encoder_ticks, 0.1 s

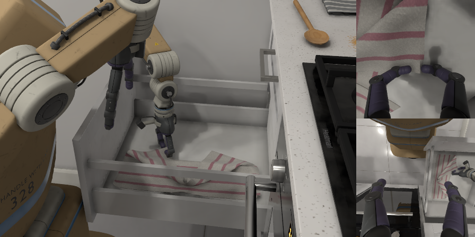R joints 164 -17 -114 47 56 116 -151, 327 44 834, -12 0 -99, 0 100 0, 126, tips 0 -74 146, 0 74 147. L joints -33 117 36 129 -64 -1 88, 345 397 438, 0 0 -100, -50 87 0, 18, tips 0 19 130, 0 -16 130. Torso joints 59. Camera 543 -623 1245, -13 83 -55, 99 15 0
3910,1852,749,2579,2688,3364,325,126,0,-74,146,0,74,147,1671,3377,2458,3512,1318,2040,3048,18,0,19,130,0,-16,130,59

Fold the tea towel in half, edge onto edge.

3910,1852,749,2579,2688,3364,324,126,0,-74,146,0,74,147,1664,3388,2461,3513,1324,2039,3059,11,0,15,130,0,-12,131,59
